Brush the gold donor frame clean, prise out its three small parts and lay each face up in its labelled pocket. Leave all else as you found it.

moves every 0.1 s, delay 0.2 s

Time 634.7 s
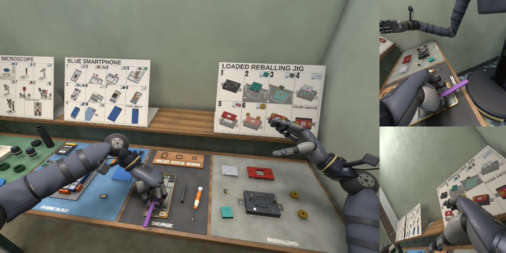C534 R568580353404506527522458588096t515488623i521606624m504606625r487607622l472604602e589628253 L470628325503594467401507511006t515463624i524442625m506442624r490457556l478459551e390588293

L500500481500500500500
L501501488
L502500498
L503500508
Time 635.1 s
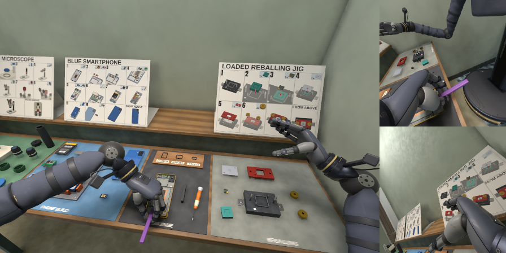C534 R568580353404506527522458588096t515488623i521606624m504606625r487607622l472604602e589628253 L470628316503594467401507511006t515463624i524442625m506442624r490457556l478459551e385588288

L505500516
L505500522
L505499525
L505498524
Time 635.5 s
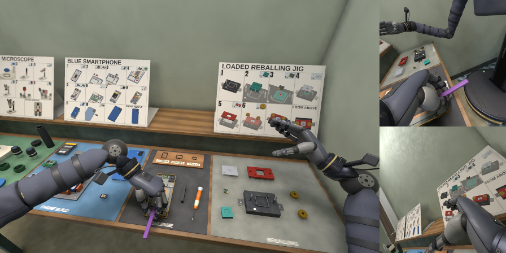C534 R568580353404506527522458588096t515488623i521606624m504606625r487607622l472604602e589628253 L472628319503594467401507511006t515463624i524442625m506442624r490457556l478459551e387589290

L504498518e510497511
L502499511
L501499501
L500500492
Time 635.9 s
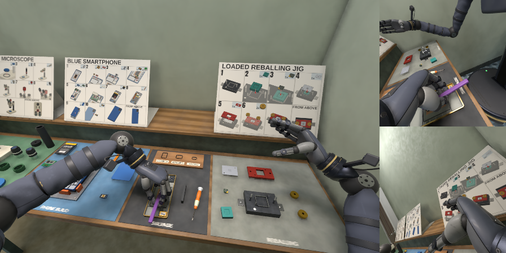C534 R568580353404506527522458588096t515488623i521606624m504606625r487607622l472604602e589628253 L474627330503594467401507511006t515463624i524442625m506442624r490457556l478459551e393589295

L499500484
L499500478
L500500475
L500500475
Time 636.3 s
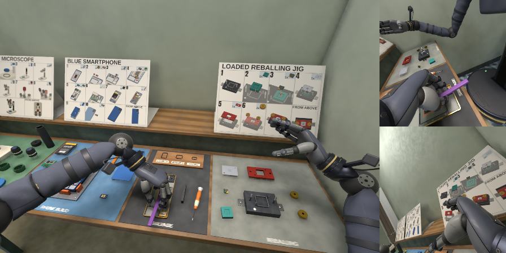C534 R568580353404506527522458588096t515488623i521606624m504606625r487607622l472604602e589628253 L474627325503594467401507511006t515463624i524442625m506442624r490457556l478459551e392589294

L500501481
L500501488
L500501498
L500501508
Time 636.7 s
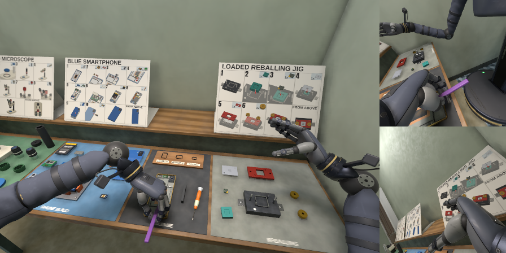C534 R568580353404506527522458588096t515488623i521606624m504606625r487607622l472604602e589628253 L474627316503594467401507511006t515463624i524442625m506442624r490457556l478459551e387589289

L502500517
L504499522
L505499524
L506499523
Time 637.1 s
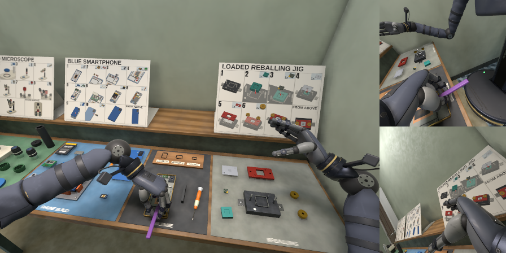C534 R568580353404506527522458588096t515488623i521606624m504606625r487607622l472604602e589628253 L474628321503594467401507511006t515463624i524442625m506442624r490457556l478459551e388589291

L504500518
L503500511t502474489i497514494m500511496
L501500501
L500500492
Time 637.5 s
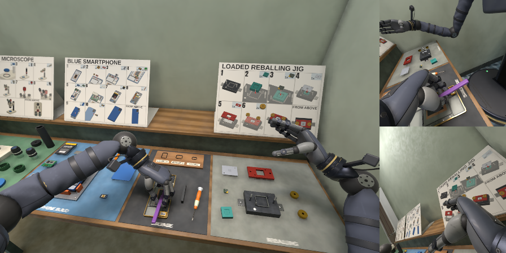C534 R568580353404506527522458588096t515488623i521606624m504606625r487607622l472604602e589628253 L476627329503594466401507511006t515463624i524442625m506442624r490457556l478459551e394590296

L498500483
L498500476e485496489
L498500474
L498500476
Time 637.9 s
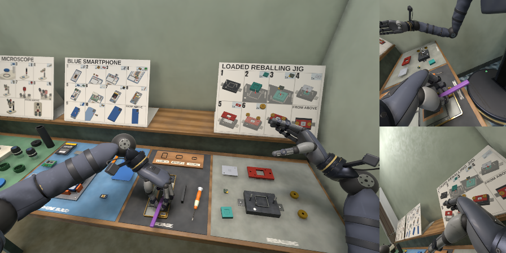C534 R568580353404506527522458588096t515488623i521606624m504606625r487607622l472604602e589628253 L476627325503594467401507511006t514463624i523442625m507442625r490457556l478459551e393590295

L498501482
L499501489
L500500499
L501500508
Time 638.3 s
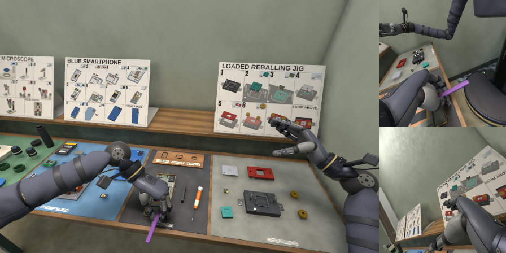C534 R568579353404506527522458588096t515488623i521606624m504606625r487607622l472604602e589628253 L475627316503594467401507511006t514463624i523442625m507442625r490457556l478459551e388588290

L502500516
L502500522
L503500525
L503501524
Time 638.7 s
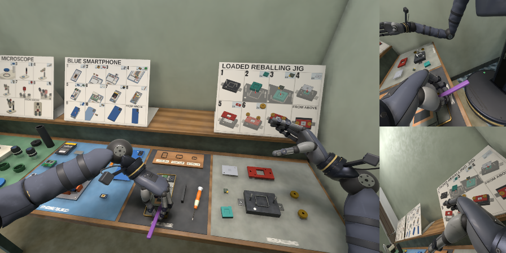C534 R568579353404506527522458588096t515488623i521606624m504606625r487607622l472604602e589628253 L476627319503594467401507511006t514463624i523442625m507442625r490457556l478459551e389589291

L503500518
L502500512
L501500506
hold
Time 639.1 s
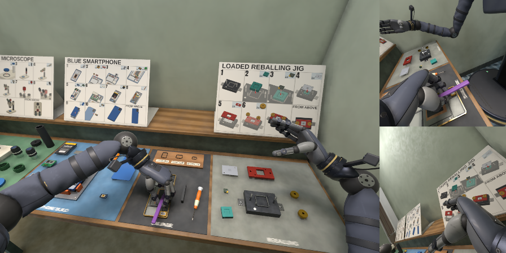C534 R568580353404506527522458588096t515488623i521606624m504606625r487607622l472604602e589628253 L477627329503594467401507511006t514463624i523442625m507442625r490457556l478459551e395590296

hold
L499494499502500500500
L500487499504500500500t504474489m499512494
L509483505508500499500
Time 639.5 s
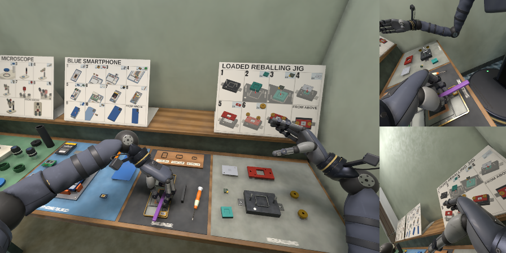C534 R568580353404506527522458588096t515488623i521606624m504606625r487607622l472604602e589628253 L477627330503594467401507511006t514463624i523442625m507442625r490457556l478459551e396590297

L519484512512501498500
L528492520514502498500
L531500523514502499500e521499516
L525502518510501499500e517499512
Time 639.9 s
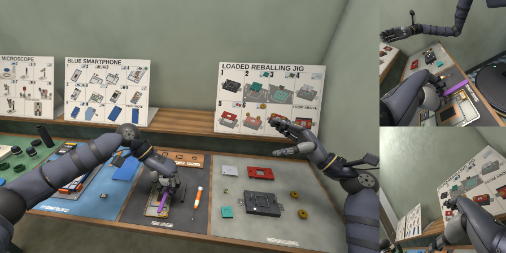C534 R568579353404506527522458588096t515488623i521606624m504606625r487607622l472604602e590628253 L483620334504598481401507513006t515463624i523442625m508442625r490457556l478459551e397588299

L516500511506500499500e511500507
L507500504504500499500e504499503
hold
L500500500
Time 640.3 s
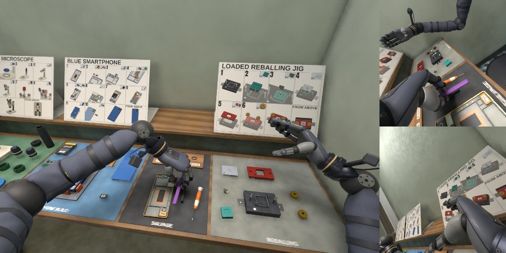C534 R568580353404506527522458588096t515488623i521606624m504606625r487607622l472604602e589628253 L492621341505600493401506515006t515463624i523442625m508442625r490457556l478459551e404588304

L500500500
L500501500
L502504499500499500500
L505509499500497500500
L506513499500496500500
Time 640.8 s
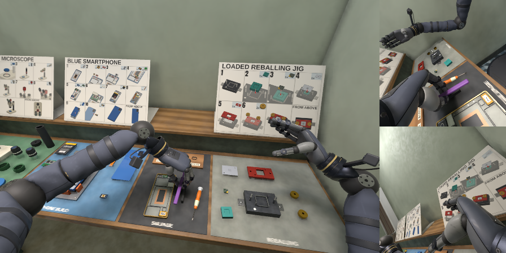C534 R568580353404506527522458588096t515488623i521606624m504606625r487607622l472604602e589628253 L492621342506600495401507516006t515463624i523442625m508442625r490457556l478459551e404588304

L505515499500496500500
L503513500t505474489m498513494
L501509500
L500505500
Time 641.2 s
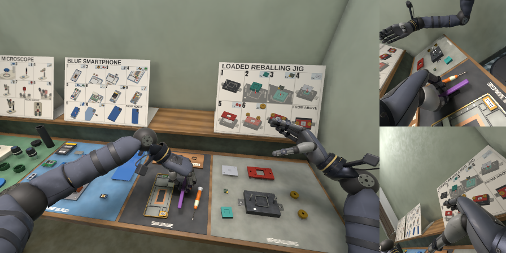C534 R568580353404506527522458588096t515488623i521606624m504606625r487607622l472604602e589628253 L494627341506600495401506510006t515463624i523442625m508442625r490457556l478459551e404590304

Lt503480492i498510496m499509495
L499500500t501493498i499503499m500503499
Lt500501500i500499500m500499500
Lt500502500i500498500m500498500
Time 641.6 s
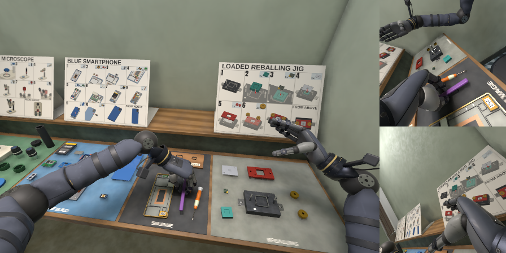C534 R568580353404506527522458588096t515488623i521606624m504606625r487607622l472604602e589628253 L495629341506600495401506510007t515464624i523442625m507442625r490457556l478459551e405591303

Lt500503500i500497500m500497500
Lt500503500i500496500m500496500
Lt500508500i500493500m500493500r500502504l500501504
Li500495500r500501504l500501503
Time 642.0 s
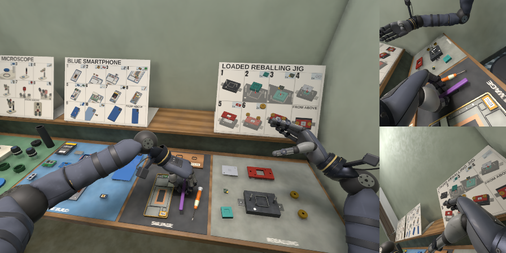C534 R568580353404506527522458588096t515488623i521606624m504606625r487607622l472604602e589628253 L495629341506600495401507510013t515467624i523439625m507439625r490457556l478459551e405591303

Lr500502507l501502506
Lt500501500l500500503
Lr500500503l500500503
Lr500500502l500500502
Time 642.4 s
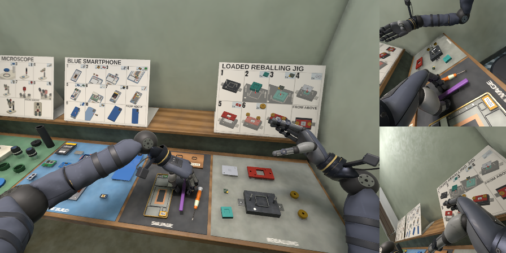C534 R568580353404506527522458588096t515488623i521606624m504606625r487607622l472604602e589628253 L495629341506600495401506510026t515474624i523433625m507433625r490459562l478460556e405591303

Lr500500502
Lm499500500
Lr500500501l501500501
L500499500
L500496500
L500492500
L498487501
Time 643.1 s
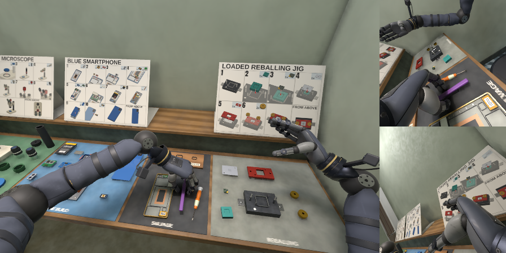C534 R568580353404506527522458588096t515488623i521606624m504606625r487607622l472604602e589628253 L495629341506600495401506510026t515474624i523433625m506433625r490459565l479460559e405591303

L496484502
L496486502
L497491502
hold
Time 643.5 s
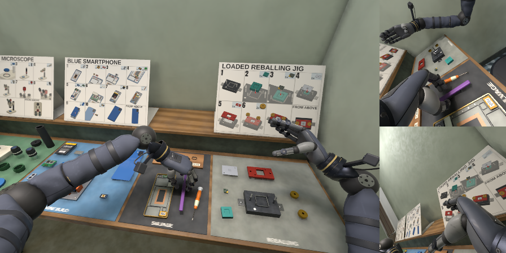C534 R568580353404506527522458588096t515488623i521606624m504606625r487607622l472604602e589628253 L494624342506600496401506510026t515474624i523433625m506433625r490459566l479460559e404589304

hold
hold
Lt500501500i500497501m500501500
Lt499509502i499488503m500509494
L500499500t500523502i497477502m499519478
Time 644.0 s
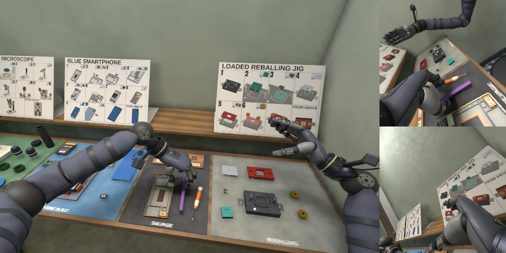C534 R568580353404506527522458588096t515488623i521606624m504606625r487607622l472604602e589628253 L493622343506600495401507510026t515474624i523433625m506433625r490459566l479460559e404588304

Lt500531499i496469498m500520463
Lt501529497i495474496m501511461
Li494485496m501504473
Lm500501489
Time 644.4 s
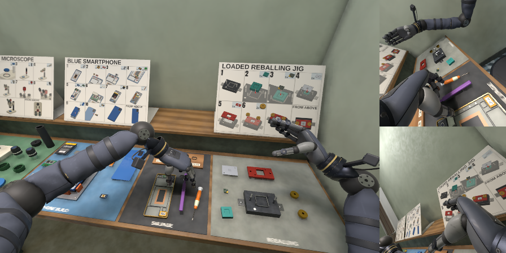C534 R568580353404506527522458588096t515488623i521606624m504606625r487607622l472604602e589628253 L493622343506600495401506510055t515499626i520404626m505454594r490459566l479460559e404588304

Lm500501495
Li500499500
hold
Lt500492501i500508502
L499500500499498500500t500484501i500512502
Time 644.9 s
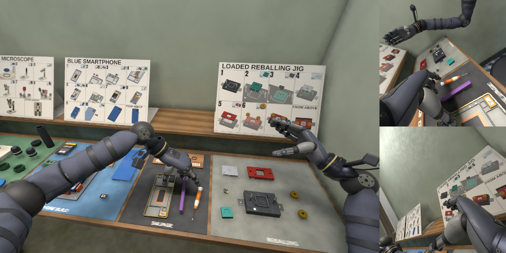C534 R568580353404506527522458588096t515488623i521606624m504606625r487607622l472604602e589628253 L493621343506600495401507510072t515512623i515394623m506456575r490459566l479460559e404588304

L498501501499495500500t500485501i500512501
L497501503498491499500t500488500i500512500
L496501503498488499500t500487500i500511500
L495501504497486499500t500486500i500512500
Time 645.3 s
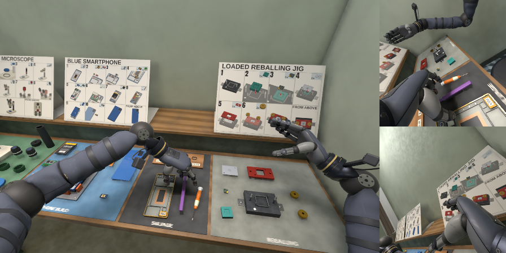C534 R568580353404506527522458588096t515488623i521606624m504606625r487607622l472604602e589628253 L493622343506600495400506506052t516498624i515406626m506456574r490459566l479460559e403588304

L496502504497485498500t500487500i500512500
L496501505497484498500t500490500i500512500
L495501506497483498500t500492500i500512500
L495501506497483498500t500492500i500512500
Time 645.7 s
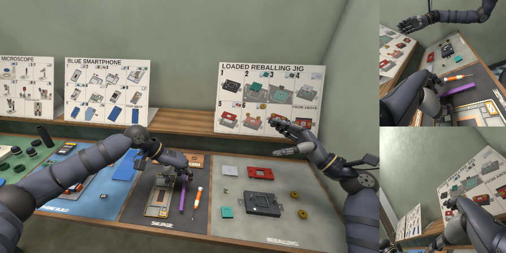C534 R568580353404506527522458588096t515488623i521606624m504606625r487607622l472604602e589628253 L491622344510599492401508486029t515483624i515421626m506456574r490459566l479460559e399589301

L495501505497483498500t500491500i500506500
L495500505497483498500t500497500i500506500
L495500505497483498500t500496500
L496500505497484498500t500497499i501506499e493496496
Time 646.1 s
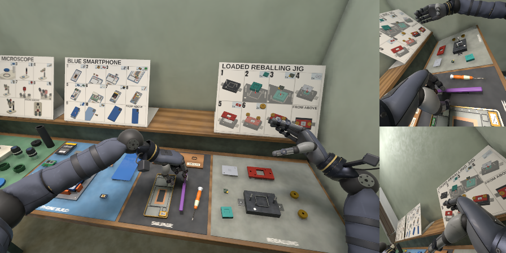C534 R568580353404506527522458588096t515488623i521606624m504606625r487607622l472604602e589628253 L489623347515598490409510460012t515473625i515434626m506456574r490459566l479460559e396589297

L495501506497484499500t500498500i500501500
L495501506497483499500
L495501505496483498500
L495501505497483498500
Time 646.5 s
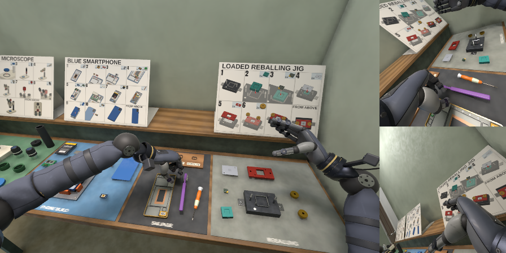C534 R568580353404506527522458588096t515488623i521606624m504606625r487607622l472604602e589628253 L487623349520597490422510438006t516469624i516439625m506456574r490459566l479460559e392588295

L495502505497483498500
L496502504497484498500
L496501505497484499500
L495501505497483499500
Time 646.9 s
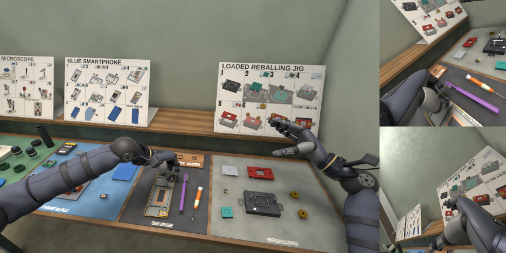C534 R568580353404506527522458588096t515488623i521606624m504606625r487607622l472604602e589628253 L485623352526596491442508419007t515469625i516438626m506456574r490459566l479460559e391589293

L495502505496483498500
L495502505496483498500
L496502504497484499500
L497504504497485499500
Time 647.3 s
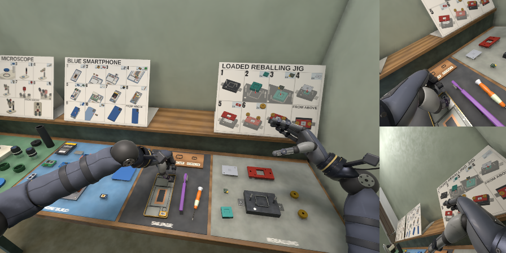C534 R568580353404506527522458588096t515488623i521606624m504606625r487607622l472604602e589628253 L483624354530595493461505408007t515469625i516438626m506456574r490459566l479460559e391591292

L497507503498486499500
L498510502499491499500
L500512501
L500509501499499500500
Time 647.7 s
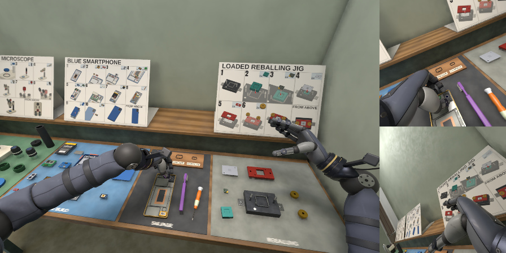C534 R568580353404506527522458588096t515488623i521606624m504606625r487607622l472604602e589628253 L481626356534594496487501401007t515469625i516438626m506456574r490459566l479460559e393594292

L500503500
hold
hold
L501501501
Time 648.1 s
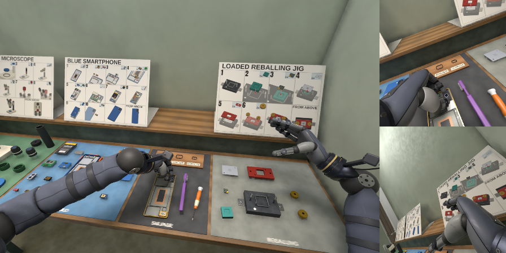C534 R568580353404506527522458588096t515488623i521606624m504606625r487607622l472604602e589628253 L481629356534594496491500400007t515469625i516438626m506456574r490459566l479460559e393595292

L502502503500501500500
L502503502
L501503500
hold
